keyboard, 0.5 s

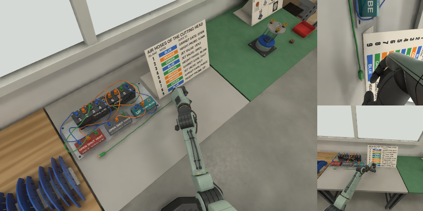R 218 908 553, 56 59 58, -67 -9 74, 11, tips 22 35 129, 23 78 131, 8 52 90, -13 48 80. Base. Camera 948, 7 88 47, 100 -7 0

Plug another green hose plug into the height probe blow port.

> d2 f9 s6 e15 l1
